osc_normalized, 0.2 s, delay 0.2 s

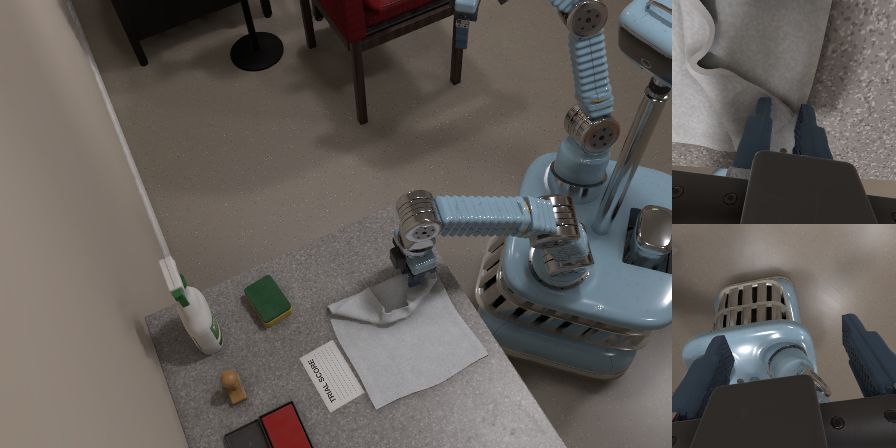R 424 -202 961, 0 0 -100, 0 -100 0, 94. L 364 504 935, 7 1 -100, 67 -74 4, 23. Camera 166 1154 2188, 26 -48 -84, -94 -34 -10

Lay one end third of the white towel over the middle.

[0.000, 0.000, 0.000, 0.000, 0.000, 0.000, -1.00, -0.012, 0.010, -0.003, 0.000, 0.000, 0.000, 0.69]
